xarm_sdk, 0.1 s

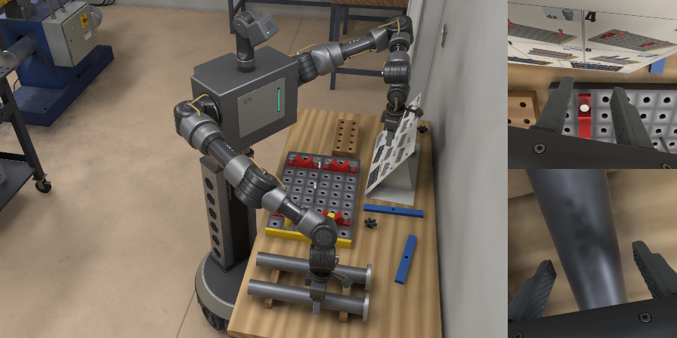R 664 -221 893, 0 -1 -100, 61 -80 0, 80. L 414 399 1082, 0 0 -100, 42 -91 0, 39. Base. Camera 1309 -954 2238, -61 47 -64, 63 78 -3
right.set_servo_cartesian([663.9, -221.3, 892.7, 179.9, 0.3, 37.3])
right.set_gripper_position(618)
left.set_servo_cartesian([413.9, 399.1, 1081.8, -180.0, 0.1, 25.1])
left.set_gripper_position(304)
base.move(0.0, 0.0, 0.0)

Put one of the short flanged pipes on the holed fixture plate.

right.set_servo_cartesian([664.2, -221.6, 892.8, 179.8, 0.3, 37.3])
right.set_gripper_position(309)
left.set_servo_cartesian([413.9, 399.0, 1081.8, -180.0, 0.1, 25.1])
